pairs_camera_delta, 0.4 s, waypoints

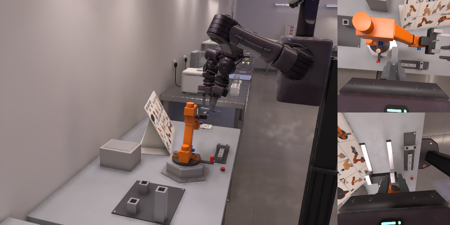R 209 -28 1724, -8 99 15, 96 12 -26, 24. L 210 -22 1527, -29 89 34, 28 -26 92, 17. Base. Camera 1525, 4 -96 -29

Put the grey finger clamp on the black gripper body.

R: position x=+84 y=+0 z=+34 rotation rx=+0.0 ry=-0.2 rz=-0.5 grip=+3 | L: position x=-2 y=-2 z=+7 grip=-17 | base forward=+0 left=+0 turn_left=+0.0
